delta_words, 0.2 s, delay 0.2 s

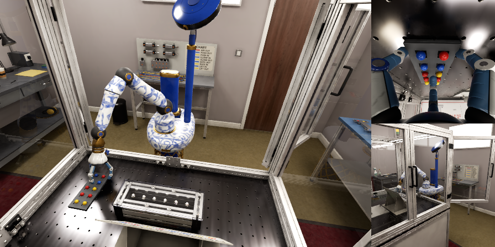R -437 804 707, -6 93 -37, 79 -19 -59, 92, tips 0 -62 146, 48 30 146, -37 22 146. Base. Camera 1682, 3 52 85, 100 -5 0

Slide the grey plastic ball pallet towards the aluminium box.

R down 1 away 2 tipaway 0 close 13t500508500i493491500m499500500 B500500500
